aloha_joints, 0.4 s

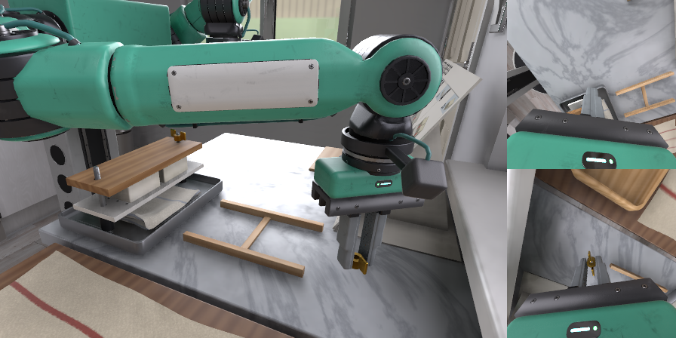R joints 85 30 -80 54 -98 94 -105, 777 -311 848, 0 0 -100, -79 -61 0, 17. L joints 126 5 -115 104 123 -64 140, 459 -69 933, 0 0 -100, 83 -55 0, 0. Torso joints 505. Base. Camera 793 -641 1089, -39 83 -39, 90 43 1
[2.198, 0.088, -2.004, 1.821, 2.145, -1.124, 2.443, 0.00, 1.488, 0.530, -1.394, 0.939, -1.710, 1.634, -1.833, 0.15, 0.505, 0.000, 0.000, 0.000]

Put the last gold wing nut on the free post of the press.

[2.198, 0.089, -2.004, 1.822, 2.145, -1.124, 2.443, 0.00, 1.476, 0.756, -1.368, 1.375, -1.670, 1.689, -1.652, 0.00, 0.505, 0.000, 0.000, 0.000]
